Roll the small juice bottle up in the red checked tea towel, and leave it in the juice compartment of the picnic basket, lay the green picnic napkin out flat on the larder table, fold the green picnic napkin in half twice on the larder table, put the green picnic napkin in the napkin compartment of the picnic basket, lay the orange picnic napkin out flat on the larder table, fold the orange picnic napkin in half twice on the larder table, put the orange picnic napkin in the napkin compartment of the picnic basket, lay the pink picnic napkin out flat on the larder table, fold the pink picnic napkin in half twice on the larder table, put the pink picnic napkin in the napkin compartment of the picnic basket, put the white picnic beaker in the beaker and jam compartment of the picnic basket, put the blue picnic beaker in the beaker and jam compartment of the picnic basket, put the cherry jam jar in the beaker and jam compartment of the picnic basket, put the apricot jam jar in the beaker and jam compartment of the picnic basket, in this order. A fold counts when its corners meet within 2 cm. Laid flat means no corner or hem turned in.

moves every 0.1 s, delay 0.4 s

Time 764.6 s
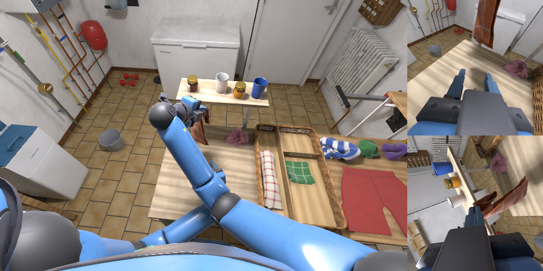C553 R501622375546558567467582453002e517632286 L503683348473542587596500529046e451653257 E506554

R495500501500502500500 L502488507507490503500
R495500501500502500500 L502488507507490503500
R495500501500502500500 L501489506506491503500
L501491504505493502500
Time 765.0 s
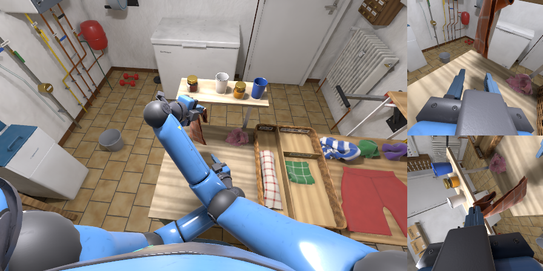C553 R498622375549558565465582454002e514630287 L504678352457531585590501545046e461651262 E506554

R498499500500501500500 L501494502503496502500
L500497501501498501500
hold
hold
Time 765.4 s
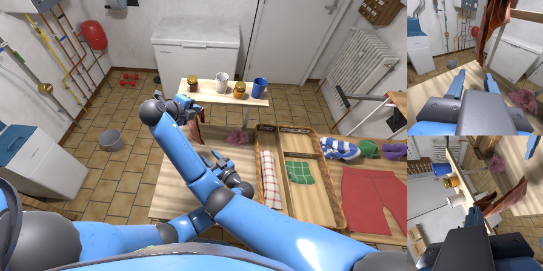C553 R496622376551558564464582455002e512628288 L505672355443519580581500558046e471648269 E506554

hold
hold
hold
hold
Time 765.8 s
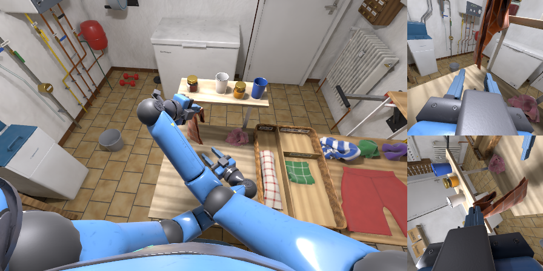C553 R495622376552558563463582455002e512628288 L505671356440517578579500561046e473648270 E506554

hold
hold
hold
hold
hold
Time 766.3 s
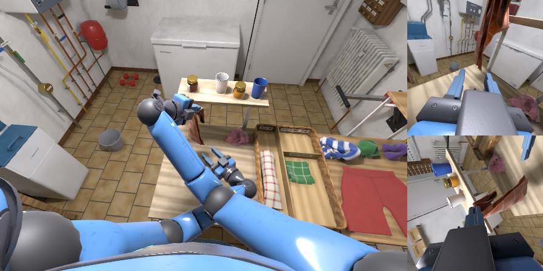C553 R495622376552558563463582455002e512628288 L505671356440517578579500561046e472648270 E506554

hold
L500500500500499500516
L500500500500499501500
L500499502498500503500
L499498503496499504500
L498498505495498506500
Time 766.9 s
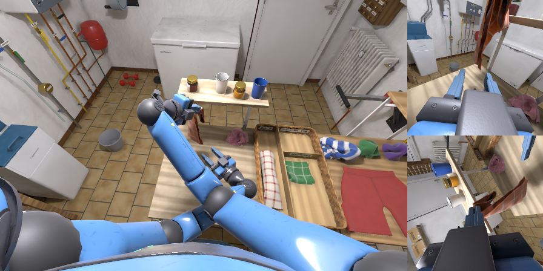C553 R496622376552558563463582455002e512628288 L505671356440517578579500561046e472648270 E506554

L498499507493498508500
L498499507492499509500
L498499507492499510500
L498498507492498510500
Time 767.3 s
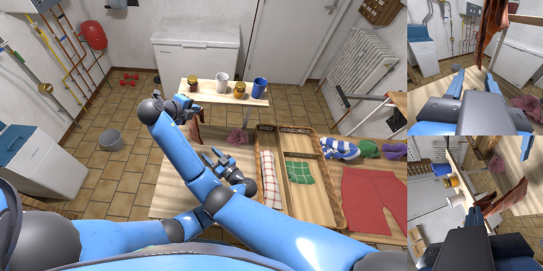C553 R496622376552558563463582455002e512628288 L505671357438517577578505562056e474647271 E506554

L498498507492497509500
L498498507492498509500
L497499507492498509500
L497499507493498509500
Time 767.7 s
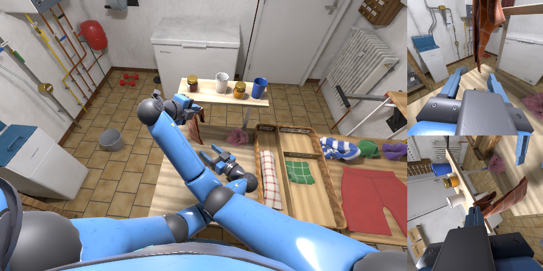C553 R495622376552558563463582455002e512628288 L504670360434517574575523562062e477646274 E506554

L497499506494499507500
L495499506496499505500
L494500507498499503500
L493501507499500501500
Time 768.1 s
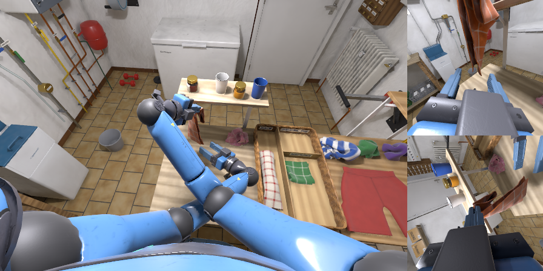C553 R495622376552558563463582455002e512628288 L503670363429516569568541561062e480643278 E506554

L492501507
L492502508
L492502508
L492501507
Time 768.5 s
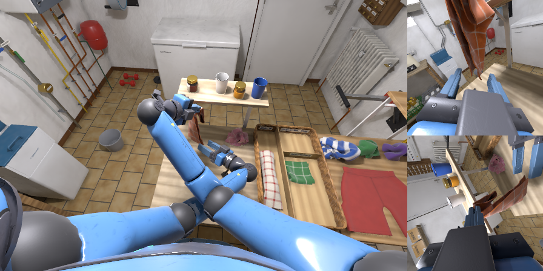C553 R495622376552558563463582455002e512628288 L501670366427514567563550559062e482642281 E506554

L493501506
L494501505
L496500503
L498500502
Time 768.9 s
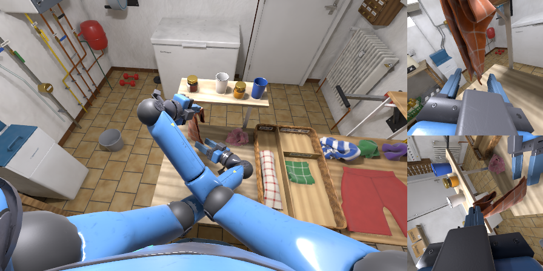C553 R496622376552558563463582455002e512628288 L497671370427514567563550559062e480642282 E506554

L499500501
hold
hold
L500499499500500501493
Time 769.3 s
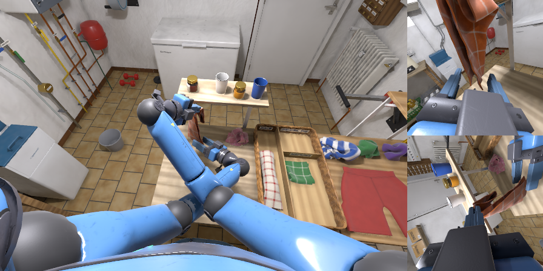C553 R496622376552558563463582455002e512628288 L495671372427514567563550559062e479642282 E506554

hold
L500500500500500500500
L500500500500500500504
hold
L500500500500500500493
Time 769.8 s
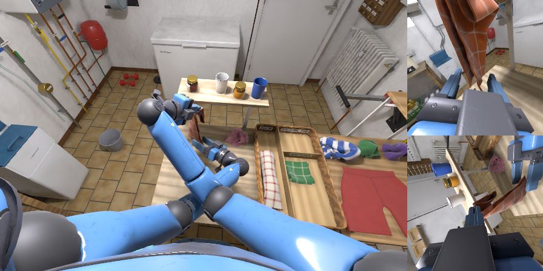C553 R496622376552558563463582455002e512628288 L494671372427513567563551559062e479642282 E506554

hold
hold
L500499499500500500504
L500499499500500500493
hold
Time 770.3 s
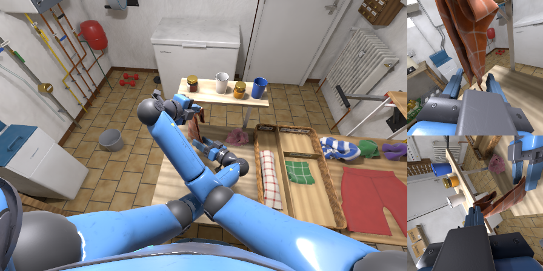C553 R496622376552558563463582455002e512628288 L494671372427513567563551559056e479642283 E506554

L500500500
L500500500500500500504
L500500500500500500504
L500500500500500500493
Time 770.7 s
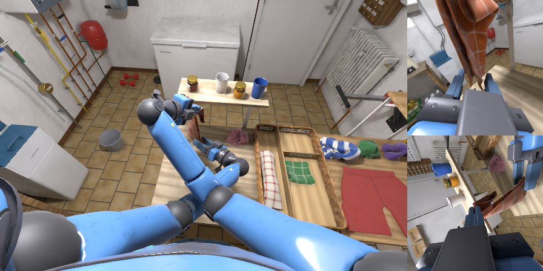C553 R496622376552558563463582455002e512628288 L494671372427514567563551559048e479642282 E506554

L500499500500500500493
hold
hold
L500500499500500500504
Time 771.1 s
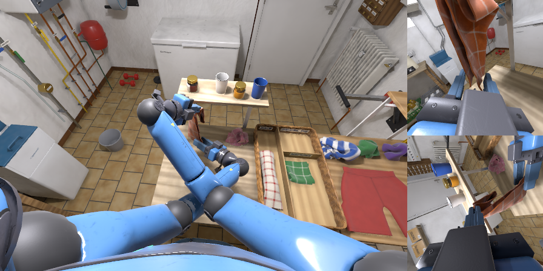C553 R496622376552558563463582455002e512628288 L494671372427514567563551559043e479642282 E506554

hold
L500500500500500500493
hold
hold
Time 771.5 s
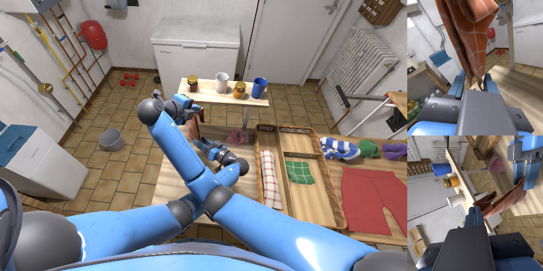C553 R496622376552558563463582455002e512628288 L494671372427514567563551559037e479642282 E506554

L500500500500500500504
L500499500500500500493
hold
L500500499500500500493
L500500499500500500504
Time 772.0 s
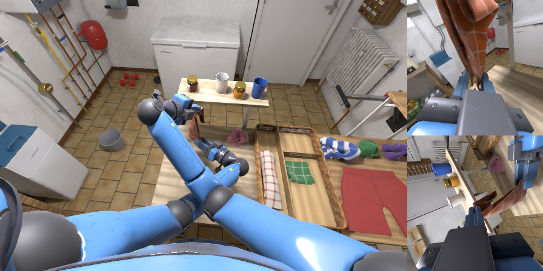C553 R496622376552558563463582455002e512628288 L494671372427514567563551559030e479642283 E506554

L500500500500500500504
L500500500500500500504
L500500500500500500504
L500499500500500500504
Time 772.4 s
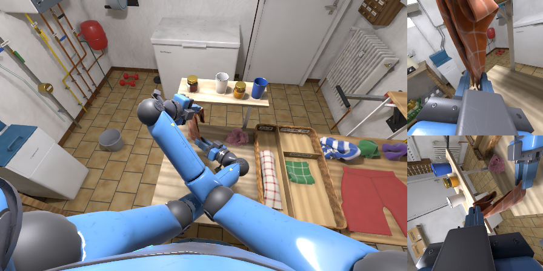C553 R496622376552558563463582455002e512628288 L494671372427514567563551559023e479642282 E506554

L500499500500500500504
hold
L500500499500500500504
L500500499500500500496
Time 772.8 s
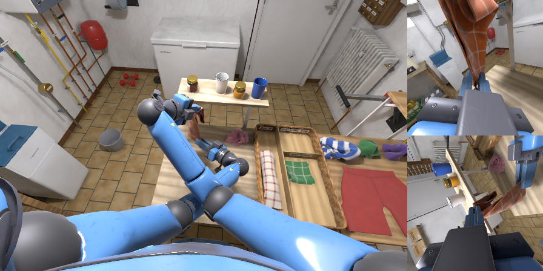C553 R496622376552558563463582455002e512628288 L494671372427514567563551559017e479642282 E506554

hold
hold
hold
hold
